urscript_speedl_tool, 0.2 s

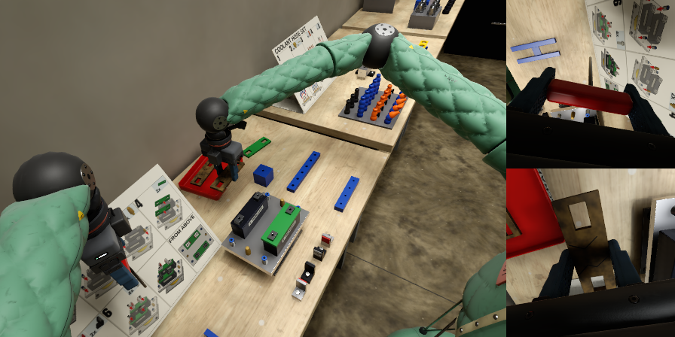R -141 601 603, 0 100 0, 87 0 -49, 43. L -285 458 256, 0 100 1, -53 -1 85, 83. Base. Camera 738, -7 70 72, 99 11 0

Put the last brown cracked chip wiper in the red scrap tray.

speedl(in_tool([0.113, -0.166, 0.081, -0.03, 0.00, -0.12]), a=5) # right
rq_move(179) # right
speedl(in_tool([0.000, 0.000, 0.000, 0.00, 0.00, 0.00]), a=5) # left
rq_move(116) # left
set_base([0.000, 0.000, 0.00])
